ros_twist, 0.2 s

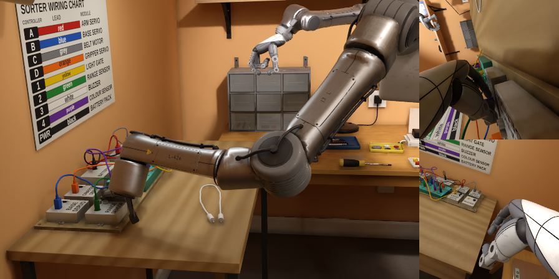R 603 -244 241, -12 32 -94, 94 34 -1, 10, tips 17 32 122, 18 69 123, 7 47 81, -11 43 71. L 700 456 45, 89 -7 -44, 6 100 -3, 0, tips 18 -39 121, 20 -62 121, 7 -47 76, -11 -44 68. Base. Camera -185 1378 545, 51 -81 -28, -85 -52 -4

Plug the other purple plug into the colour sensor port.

right_twist: {linear: {x: -0.003, y: 0.002, z: 0.002}, angular: {x: 0.00, y: 0.00, z: 0.00}}
right_gripper: {position: 0.010}
right_thumb: {thumb_x: 0.000, thumb_y: 0.000, thumb_z: 0.000}
right_index: {index_x: 0.000, index_y: 0.000, index_z: 0.000}
right_middle: {middle_x: 0.000, middle_y: 0.000, middle_z: 0.000}
right_ring: {ring_x: 0.000, ring_y: 0.000, ring_z: 0.000}
left_twist: {linear: {x: -0.052, y: 0.002, z: 0.104}, angular: {x: 0.03, y: 0.45, z: 0.35}}
left_gripper: {position: 0.000}
left_thumb: {thumb_x: -0.001, thumb_y: 0.044, thumb_z: 0.023}
left_index: {index_x: -0.009, index_y: -0.037, index_z: 0.026}
left_middle: {middle_x: 0.001, middle_y: 0.000, middle_z: -0.009}
left_ring: {ring_x: 0.000, ring_y: 0.000, ring_z: -0.005}
cmd_vel: {linear: {x: 0.000, y: 0.000}, angular: {z: 0.00}}
